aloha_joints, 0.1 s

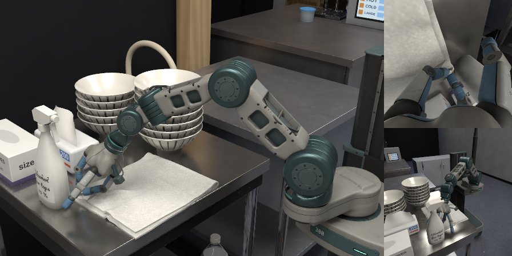R joints 14 53 41 84 -10 22 1, 504 -567 858, 36 -44 -82, 36 -75 55, 0, tips 0 -10 158, 102 0 153, 0 10 159, -103 0 153. Torso joints 517. Camera 1116 430 1583, -65 -62 -43, -69 72 1
[0.246, 0.924, 0.708, 1.461, -0.175, 0.386, 0.023, 0.00, 0.000, -0.010, 0.158, 0.102, 0.000, 0.153, 0.000, 0.010, 0.159, -0.103, 0.000, 0.153, 0.517]

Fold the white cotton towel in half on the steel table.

[0.247, 0.924, 0.708, 1.460, -0.176, 0.387, 0.024, 0.15, 0.000, -0.024, 0.158, 0.118, 0.000, 0.143, 0.000, 0.024, 0.158, -0.117, 0.000, 0.144, 0.517]
